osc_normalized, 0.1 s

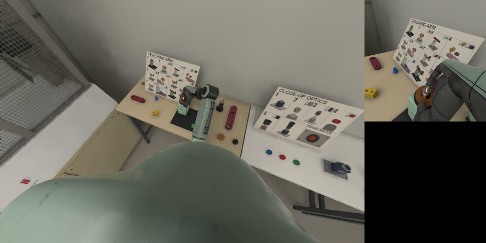R 616 157 134, -16 42 -89, 93 37 1, 28, tips 22 24 130, 22 87 131, 8 54 75, -13 52 67. Base. Head 16 60. Camera 94 18 785, 48 13 -87, 27 -96 0

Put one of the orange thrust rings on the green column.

[0.001, 0.000, -0.004, 0.000, 0.000, 0.000, 0.79, -0.010, -0.093, 0.030, -0.013, 0.088, 0.034, 0.000, 0.000, 0.000, 0.000, 0.000, 0.000, 0.000, 0.000, 0.000, 0.000, 0.000]
